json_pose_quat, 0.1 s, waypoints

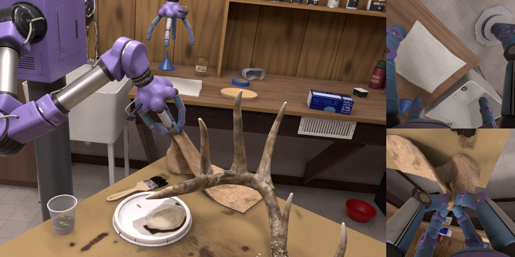R 585 -341 154, 49 23 -84, -30 95 8, 7, tips 0 -11 178, 14 3 179, 0 15 180, -13 0 180. L 444 406 298, 0 0 -100, 0 -100 0, 195, tips 0 110 179, 110 0 179, 0 -110 179, -110 0 179. Camera 698 -1289 583, -5 91 -41, 99 10 9
{"right": {"position": [0.585, -0.341, 0.154], "rotation": [0.268, -0.138, 0.950, 0.081], "gripper": 0.007, "thumb": [0.000, -0.011, 0.178], "index": [0.014, 0.003, 0.179], "middle": [0.000, 0.015, 0.180], "ring": [-0.013, 0.000, 0.180]}, "left": {"position": [0.444, 0.406, 0.298], "rotation": [0.001, -1.000, 0.000, 0.000], "gripper": 0.195, "thumb": [0.000, 0.110, 0.179], "index": [0.110, 0.000, 0.179], "middle": [0.000, -0.110, 0.179], "ring": [-0.110, 0.000, 0.179]}}

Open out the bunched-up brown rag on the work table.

{"right": {"position": [0.600, -0.323, 0.183], "rotation": [0.299, -0.148, 0.942, 0.025], "gripper": 0.000, "thumb": [0.000, 0.015, 0.160], "index": [-0.026, 0.000, 0.150], "middle": [0.000, -0.025, 0.149], "ring": [0.027, 0.000, 0.148]}, "left": {"position": [0.444, 0.406, 0.297], "rotation": [0.000, -1.000, 0.000, 0.000]}}
